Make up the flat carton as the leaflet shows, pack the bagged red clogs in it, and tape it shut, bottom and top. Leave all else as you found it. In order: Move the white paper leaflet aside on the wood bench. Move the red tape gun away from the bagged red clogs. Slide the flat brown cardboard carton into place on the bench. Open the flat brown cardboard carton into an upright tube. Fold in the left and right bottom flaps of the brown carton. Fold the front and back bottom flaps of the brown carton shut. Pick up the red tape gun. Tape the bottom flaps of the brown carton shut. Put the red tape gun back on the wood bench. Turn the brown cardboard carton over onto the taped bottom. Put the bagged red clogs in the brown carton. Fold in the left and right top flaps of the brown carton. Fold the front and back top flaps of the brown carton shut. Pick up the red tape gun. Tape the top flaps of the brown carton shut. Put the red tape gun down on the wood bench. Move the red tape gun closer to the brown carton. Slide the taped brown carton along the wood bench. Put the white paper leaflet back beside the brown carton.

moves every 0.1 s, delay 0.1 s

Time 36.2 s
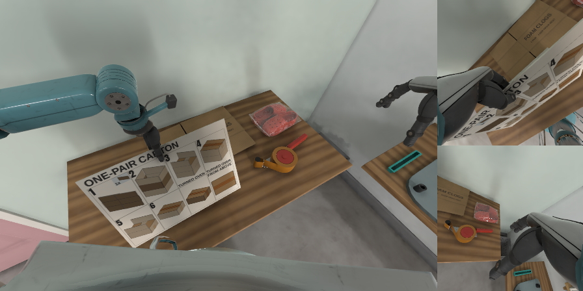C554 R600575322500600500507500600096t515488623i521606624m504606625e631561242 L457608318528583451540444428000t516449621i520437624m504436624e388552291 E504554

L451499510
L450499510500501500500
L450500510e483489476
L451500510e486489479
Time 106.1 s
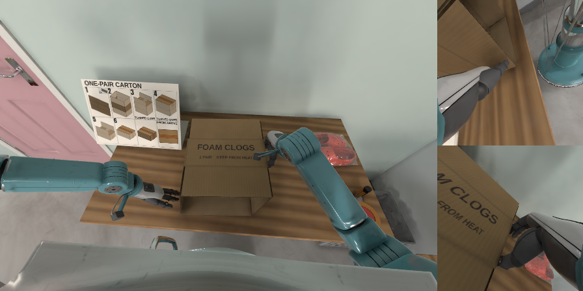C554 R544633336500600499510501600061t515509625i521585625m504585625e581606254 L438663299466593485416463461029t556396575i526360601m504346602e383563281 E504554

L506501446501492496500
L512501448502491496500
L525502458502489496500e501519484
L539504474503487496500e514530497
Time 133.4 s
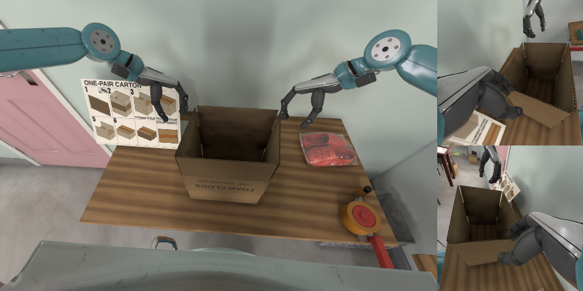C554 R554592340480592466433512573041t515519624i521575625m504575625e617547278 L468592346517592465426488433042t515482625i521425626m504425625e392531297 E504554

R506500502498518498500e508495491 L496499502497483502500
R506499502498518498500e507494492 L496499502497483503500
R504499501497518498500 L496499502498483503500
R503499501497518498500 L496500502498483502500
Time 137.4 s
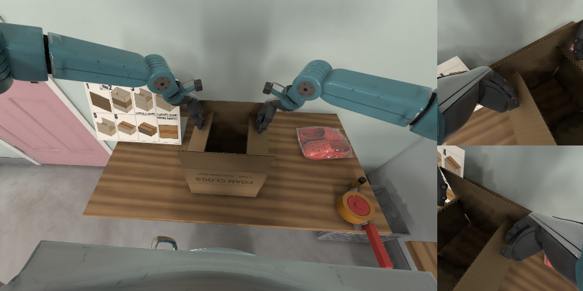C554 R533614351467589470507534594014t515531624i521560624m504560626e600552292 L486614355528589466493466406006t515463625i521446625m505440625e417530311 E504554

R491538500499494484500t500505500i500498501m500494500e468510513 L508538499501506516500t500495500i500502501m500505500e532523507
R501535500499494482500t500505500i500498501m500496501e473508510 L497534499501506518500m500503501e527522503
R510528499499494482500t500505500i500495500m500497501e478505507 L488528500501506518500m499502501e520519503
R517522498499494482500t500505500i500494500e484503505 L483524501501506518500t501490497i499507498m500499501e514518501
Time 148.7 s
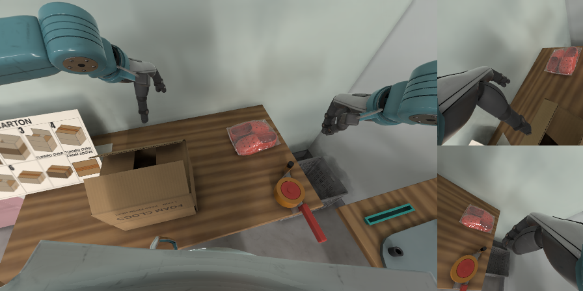C554 R570586324500600500508500600000t516547622i522552626m507548624e630529260 L458579343500600501483501401096t516512623i521394624m504394625e386534291 E504554

hold
hold
hold
R500502500e501512500 L500502500e501510501
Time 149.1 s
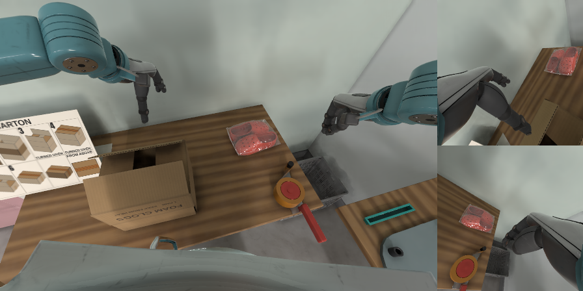C554 R569587324500600500508500600000t516547622i522552626m507548624e629529260 L458579343500600500483500401096t516512623i521394624m504394625e385534291 E504554

R500508501e502536501 L501508501e502536503
R500515500e502553501 L501514500e505556505
R501515500e500555500 L499515500e508558504
R501508500e497546500 L499508500e509547503
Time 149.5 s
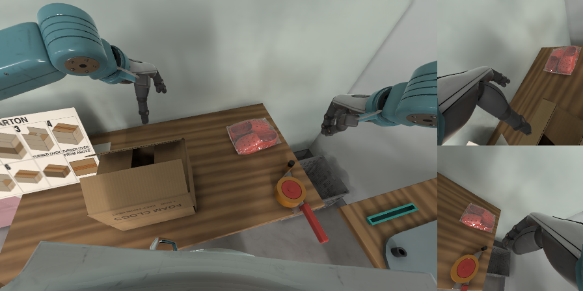C554 R569587323500600500508500600000t516547622i522552626m507548624e629538259 L458579342500600500483500401096t516512623i521394624m504394625e386543291 E504554

Re497527500 Le508527501
hold
hold
hold
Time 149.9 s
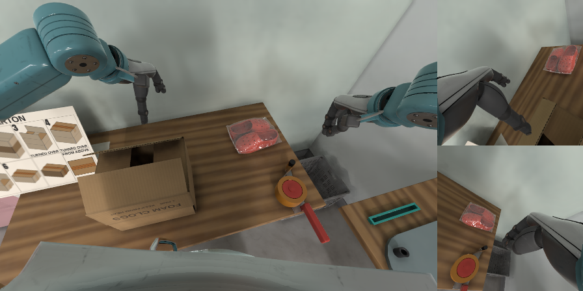C554 R569587323500600500508500600000t516547622i522552626m507548624e628550259 L458579342500600501483501401096t516512623i521394624m504394625e389555292 E504554

Rt503521489i498483492m498497498
Rt512483502i499508501m499509500
Rt512477504i499508501m498509500
Rt511466505i501508501m499509500
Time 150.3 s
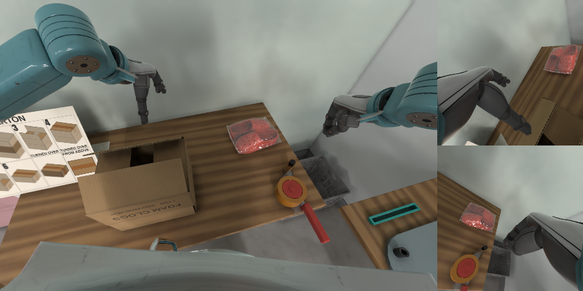C554 R569587323500600500508500600000t519543623i519555626m506551623e628550259 L458579342500600500483500401096t516512623i521394624m504394625e389555292 E504554

Rt509464501i500508500m499510500
Rt509464497i500508500m499511501
Rt510465493i500508500m499512502
Rt510472491i501510500m499513502
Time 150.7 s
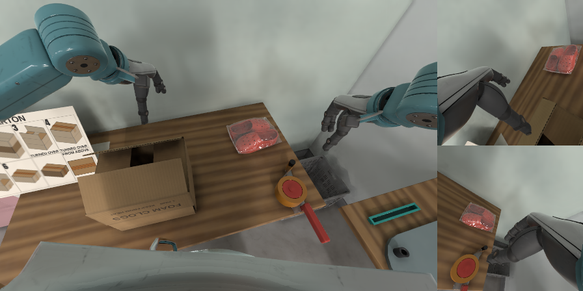C554 R569587323500600500508500600050t533500625i520565626m505564624e629550259 L458579342500600500483500401096t516512623i521394624m504394625e389555292 E504554

Rt512479490i501510500m500513501
Rt514486490i501511499m500513500
Rt515491491i500512499m500513499
Rt514495492i500511499
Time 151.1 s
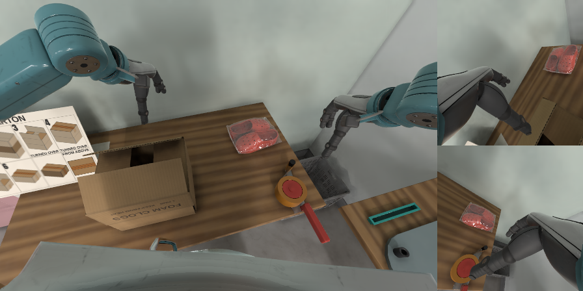C554 R569587323500600500508500600089t548475614i521577626m504580626e629550259 L458579342500600500483500401096t516512623i521394624m504394625e389555292 E504554

Rt512498494m500505500
Rt513498492
Rt513500493
R499500499t512501493
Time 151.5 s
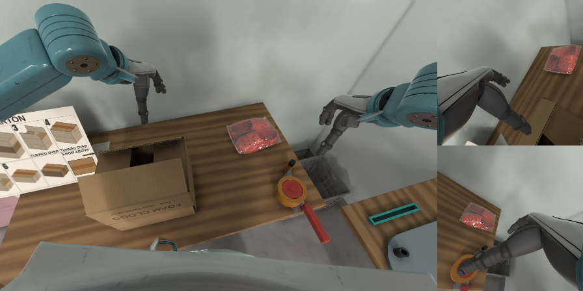C554 R569587323500600500508500600096t564473606i521586625m504587625e629550259 L458579342500600500483500401096t516512623i521394624m504394625e389555292 E504554

hold
hold
hold
R502502498495496497500
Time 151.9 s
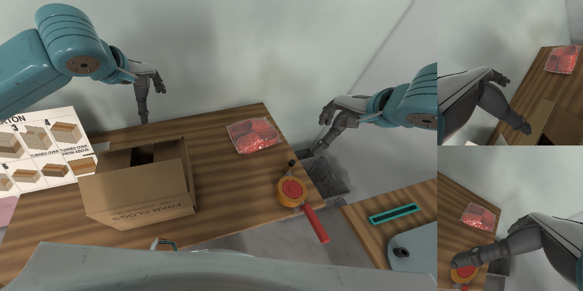C554 R569587323500600500508500600096t574474601i521586625m504587625e628550259 L458579342500600500483500401096t516512623i521394624m504394625e389555292 E504554

R503505495489491494500
R502510493487489493500
R501514492487489493500
R502516491487489493500
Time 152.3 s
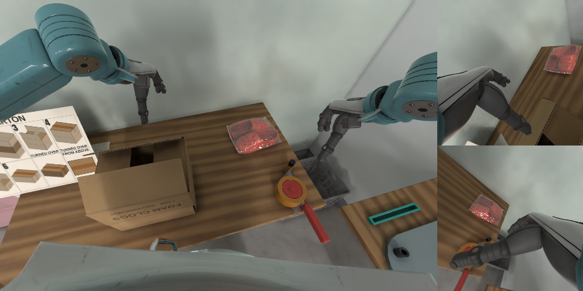C554 R570590320509599486496515599096t574474600i521587625m504587625e627549261 L458579342500600500483500401096t516512623i521394624m504394625e389555292 E504554

R501518490487488493500
R501520489487488493500
R501520489487488493500
R500520488487488494500
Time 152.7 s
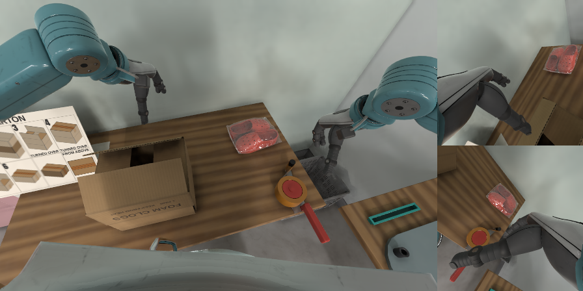C554 R571598315523593470482534592096t574474600i521587625m504587625e625551265 L458579342500600500483500401096t516512623i521394624m504394625e389555292 E504554

R500521487488488494500
R501521487488488494500
R502522486488487494500
R502522486488487494500
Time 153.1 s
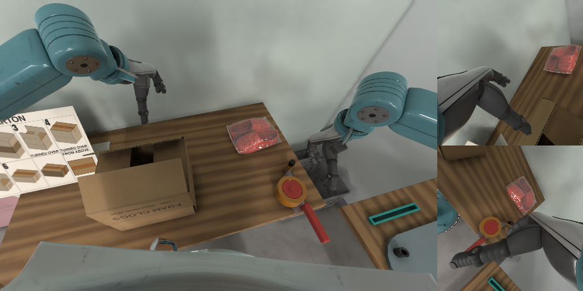C554 R572606309537583459470553580096t574474600i521587625m504587625e622555269 L458579342500600500483500401096t516512623i521394624m504394625e389555292 E504554

R502522486488487495500
R502522486488488495500
R502523485488487495500
R503523485488487495500
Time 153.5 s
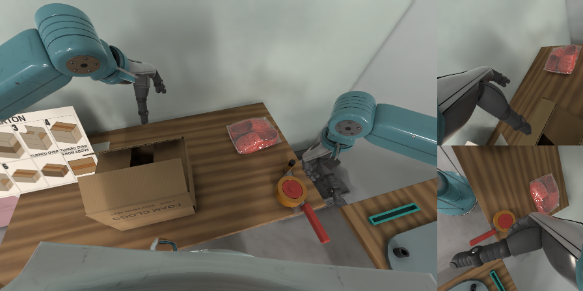C554 R574615303552572454461568562096t574474600i521587625m504587625e619559271 L458579342500600500483500401096t516512623i521394624m504394625e389555292 E504554

R503523485488487495500
R503524485489487495500
R503524485489486495500
R504525485488486495500
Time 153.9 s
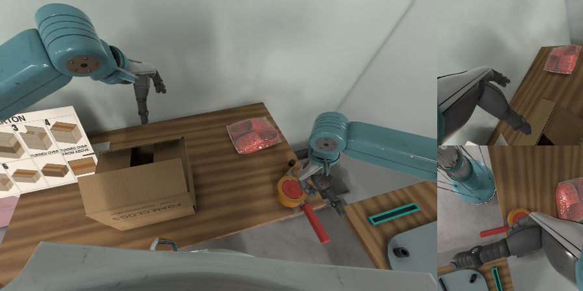C554 R576625296566559454456580541096t574474600i521587625m504587625e616563273 L458579342500600500483500401096t516512623i521394624m504394625e389555292 E504554

R504525486488487496500
R504526487488487496500
R504527488489487496500e487511507
R504527488489486496500
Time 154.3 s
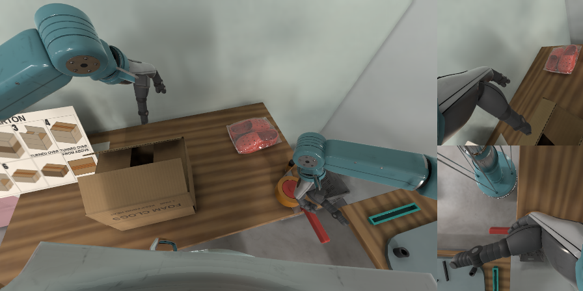C554 R578636291578546459456588516096t574474600i521587625m504587625e611569275 L458579342500600500483500401096t516512623i521394624m504394625e389555292 E504554

R505527489488486496500
R505529489488487495500
R504530491488487495500
R503534492488487496500
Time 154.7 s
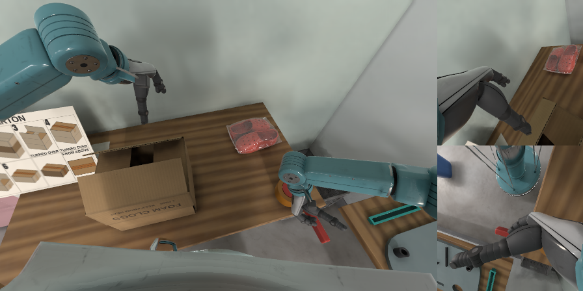C554 R580647286589534468462592492096t574474600i521587625m504587625e605575278 L458579342500600501483500401096t516512623i521394624m504394625e389555292 E504554

R502538494489487497500
R503538497494492498500
R504535501
R505534502
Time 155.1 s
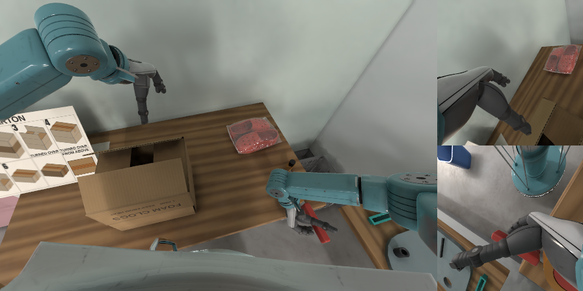C554 R582663285594526477468592475096t574474600i521587625m504587625e594584279 L458579342500600500483500401096t516512623i521394624m504394625e389555292 E504554

R504532501
R502520500
R501507500
hold
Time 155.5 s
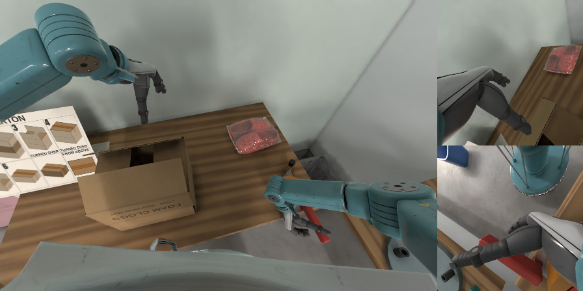C554 R583673285594526477468592475096t574474600i521587625m504587625e588589277 L458579342500600500483500401096t516512623i521394624m504394625e389555292 E504554

hold
R512500504
R523500507
R526500508
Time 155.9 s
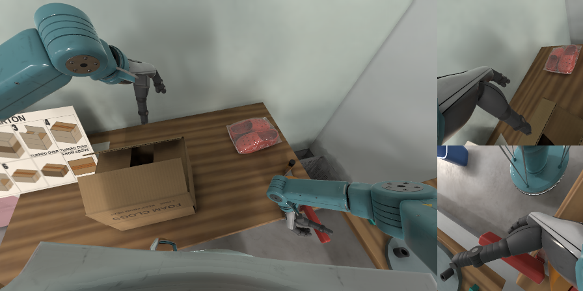C554 R587673286594527477468592476096t574474600i521587625m504587625e589589277 L458579342500600500483500401096t516512623i521394624m504394625e389555292 E504554

R522500507
R518500505
R515499503
R508499502
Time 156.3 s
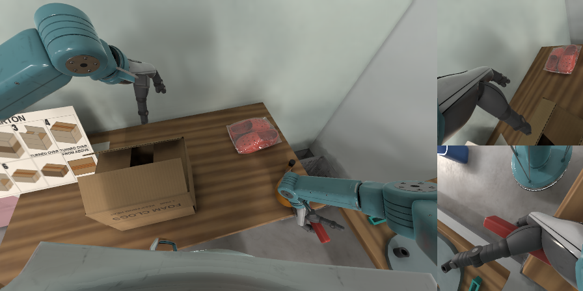C554 R596673289594527477468592476096t574474600i521587625m504587625e593587276 L458579342500600500483500401096t516512623i521394624m504394625e389555292 E504554

hold
hold
Ri500492500m500492500
Ri501488501m500488501
Ri502486500m499485499
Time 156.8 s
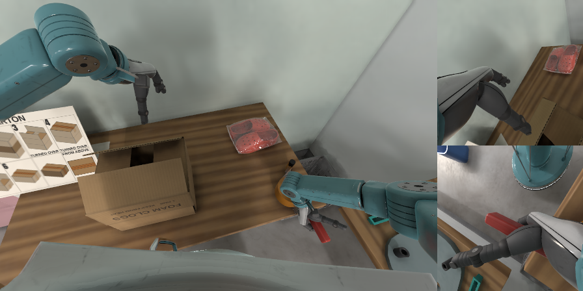C554 R597673289594527478468592476094t574474600i521583625m504583626e594586276 L458579342500600500483500401096t516512623i521394624m504394625e389555292 E504554

Ri502482497m500483495
Ri501482496m501483494
Ri499483495m501484493
Ri498484493m501485492
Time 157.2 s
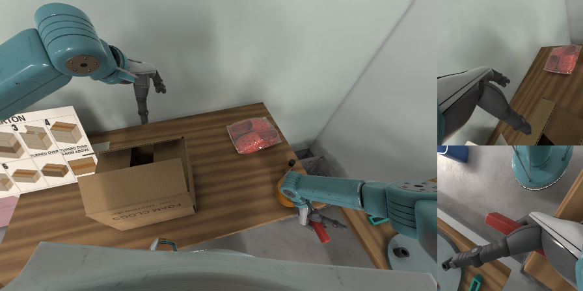C554 R597673289594527478468592476073t574474601i523562623m505563621e594586276 L458579342500600500483500401096t516512623i521394624m504394625e389555292 E504554

Ri498484492m500485491
Ri498485491m500486490
Ri498486490m500487489
Ri498487489m500488488
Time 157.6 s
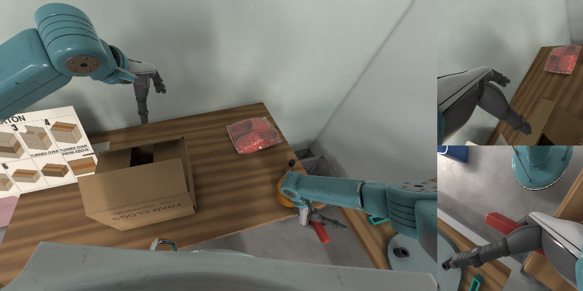C554 R597673289594527478468591476055t574474600i521542613m505544610e594586276 L458579342500600500483500401096t516512623i521394624m504394625e389555292 E504554

Ri499491491m500490488
Ri500497494m501495491
Ri500498494m501492487
Ri500498494m500493487
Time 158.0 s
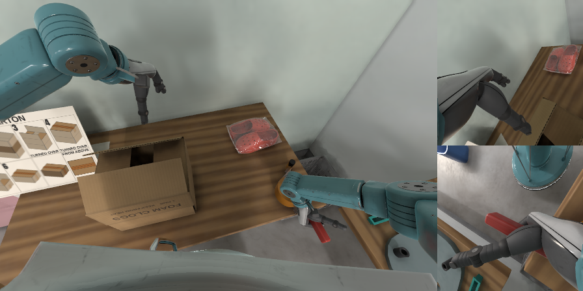C554 R597673289594527477468592476044t574474600i519532602m505533596e594586276 L458579342500600500483500401096t516512623i521394624m504394625e389555292 E504554

Ri499497493m500495488
Ri500498494m500499492
Ri500499494m500501494
Ri500499494m500502495
Ri499499494m500502495
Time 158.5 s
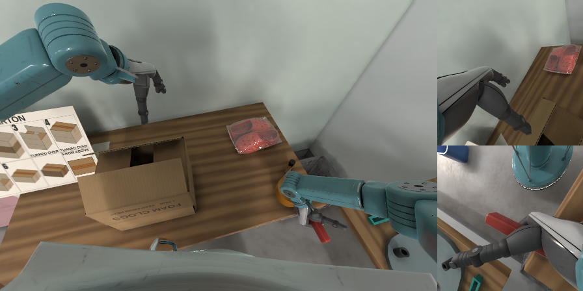C554 R597673289594527478468592476040t574474600i519530593m506528581e594586276 L458579342500600500483500401096t516512623i521394624m504394625e389555292 E504554

Ri499499494m500502495
Ri499500494m500502495
R500500500i500500494m500503495
Ri500501495m500503496
Ri501501495m500503496
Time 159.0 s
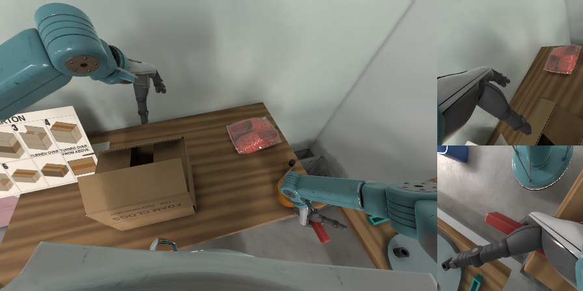C554 R597673289594527478468592476042t574474600i518530584m506532572e594586276 L458579342500600500483500401096t516512623i521394624m504394625e389555292 E504554

Rt500499500i502502496m500503496
Rt500507504i502502496m500503496
Rt500517509i502502496m500503496
Rt498519508i500502496m500503496
Rt497523509m500503496
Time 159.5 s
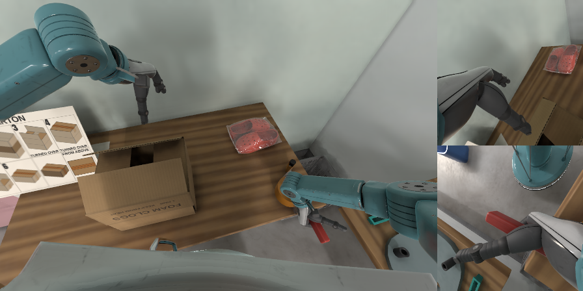C554 R597673289594527478468591476036t574483606i521532577m505536569e595586276 L458579342500600500483500401096t516512623i521394624m504394625e389555292 E504554

Rt494532509m500503496
Rt494530507m500503496
Rt493535503
Rt491537497m500503496
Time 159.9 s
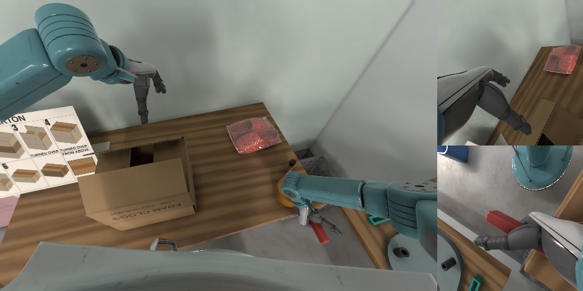C554 R597673289594527478468591476003t568517616i520533576m505536568e595586276 L458579342500600500483500401096t516512623i521394624m504394625e389555292 E504554

Rt490536493m500503495
Rt489534489
Rt487531485m500503495
Rt486528482m500503494
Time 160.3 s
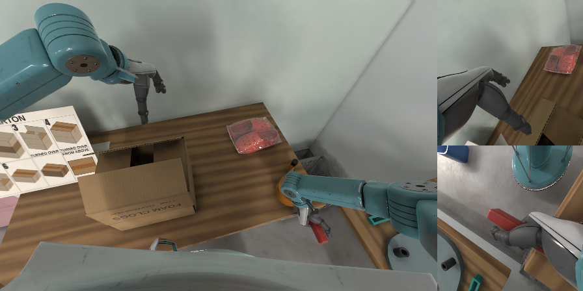C554 R597673289594528478467591475000t559551611i520534576m505537567e595586276 L458579342500600501483500401096t516512623i521394624m504394625e389555292 E504554

R500500501t485526481
R500494500e502495504
R500488500
R500483500499500502500t500518485m500503496
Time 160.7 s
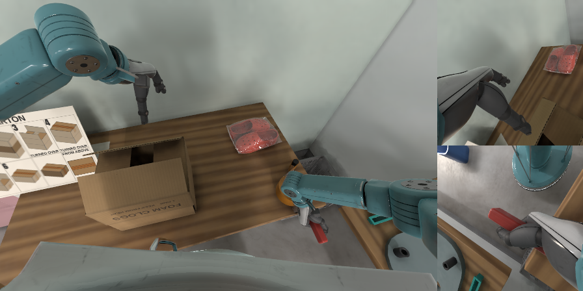C554 R597671289594527478468591475000t550563602i520535578m505538567e595585276 L458579342500600500483500401096t516512623i521394624m504394625e389555292 E504554

R499480500499500507500t500517486m501503495
R498476500499500513500m502502494
R497474500498501519500t496516488m502501492
R495469500497501525500m502501491
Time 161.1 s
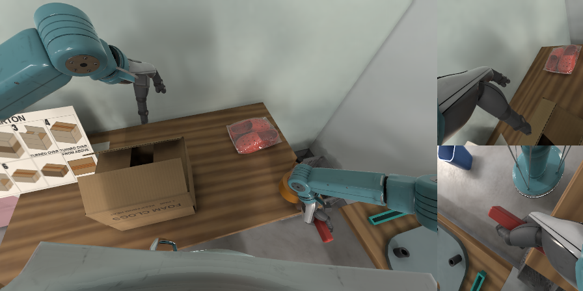C554 R596663288590538477457586472000t555565599i520536578m506540568e603579276 L458579342500600500483500401096t516512623i521394624m504394625e389555292 E504554

R493466499498502528500t495516489i500498496m501501490
R489474505506509521500
R487484510513518512500
R486490514515524507500
